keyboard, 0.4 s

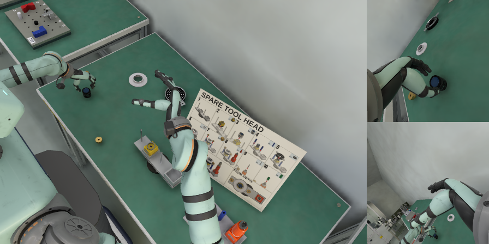R -34 562 468, -86 2 51, 50 -9 86, 81, tips 13 -10 103, 18 89 104, 3 90 105. L -328 1025 831, 0 100 -1, -87 0 -49, 43, tips 13 -12 104, 20 -67 105, 5 -67 105. Base. Camera 1080, 8 83 55, 100 -10 0

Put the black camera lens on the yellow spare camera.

L> f20 s1
